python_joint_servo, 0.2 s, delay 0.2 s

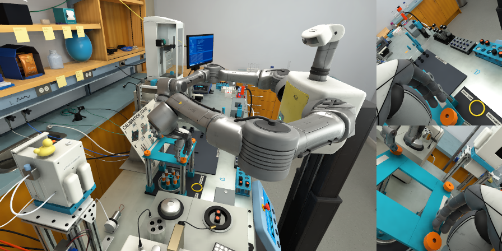R joints 80 43 -71 91 96 -53 -13, 700 -23 240, 0 0 -100, 27 96 0, 40, tips 14 23 134, 26 79 135, 7 79 135, -11 43 71. L joints 82 63 -75 103 130 -68 -67, 576 167 251, 0 0 -100, 43 90 0, 40, tips 14 -23 134, 25 -78 135, 7 -79 135, -11 -43 71. Torso joints 862. Base. Camera 528 829 731, 4 -89 -46, -100 -6 3
right.servo_j([1.393, 0.754, -1.233, 1.593, 1.682, -0.925, -0.234])
right.gripper.move(0.040)
right.move_thumb(0.014, 0.023, 0.134)
right.move_index(0.026, 0.079, 0.135)
right.move_middle(0.007, 0.079, 0.135)
right.move_ring(-0.011, 0.043, 0.071)
left.servo_j([1.434, 1.096, -1.306, 1.793, 2.266, -1.194, -1.165])
left.gripper.move(0.040)
left.move_thumb(0.014, -0.023, 0.134)
left.move_index(0.025, -0.078, 0.135)
left.move_middle(0.007, -0.079, 0.135)
left.move_ring(-0.011, -0.043, 0.071)
torso.move(0.862)
base.move(0.000, 0.000, 0.000)

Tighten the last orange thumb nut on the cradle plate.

right.servo_j([1.400, 0.757, -1.252, 1.593, 1.689, -0.907, -0.237])
right.gripper.move(0.039)
right.move_index(0.026, 0.078, 0.135)
right.move_middle(0.007, 0.078, 0.135)
right.move_ring(-0.011, 0.043, 0.072)
left.servo_j([1.437, 1.098, -1.304, 1.794, 2.268, -1.197, -1.163])
left.move_ring(-0.011, -0.044, 0.071)
torso.move(0.860)
